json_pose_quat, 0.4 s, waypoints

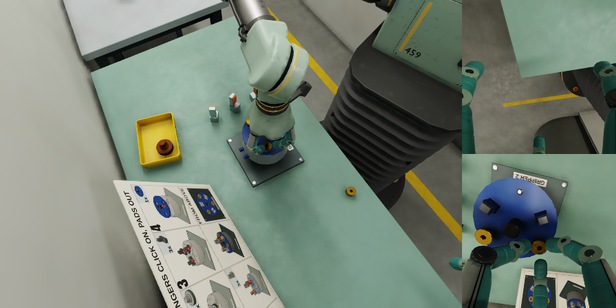R 484 -161 141, 0 0 -100, 61 79 0, 23, tips 0 -20 147, 18 8 146, -15 12 146. L 487 304 217, 0 0 -100, 0 -100 0, 142, tips 0 82 147, 71 -41 147, -71 -41 147. Base. Camera 731 3 689, -28 -34 -90, -68 73 -6
{"right": {"position": [0.484, -0.161, 0.141], "rotation": [0.001, -0.322, -0.947, 0.001], "gripper": 0.023, "thumb": [0.000, -0.020, 0.147], "index": [0.018, 0.008, 0.146], "middle": [-0.015, 0.012, 0.146]}, "left": {"position": [0.487, 0.304, 0.217], "rotation": [0.000, -1.000, -0.001, 0.001], "gripper": 0.142, "thumb": [0.000, 0.082, 0.147], "index": [0.071, -0.041, 0.147], "middle": [-0.071, -0.041, 0.147]}, "base": [0.000, 0.000, 0.000]}

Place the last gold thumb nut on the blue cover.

{"right": {"position": [0.465, -0.115, 0.153], "rotation": [0.001, -0.056, -0.998, 0.001], "gripper": 0.035, "thumb": [0.000, -0.026, 0.146], "index": [0.023, 0.014, 0.147], "middle": [-0.022, 0.012, 0.147]}}
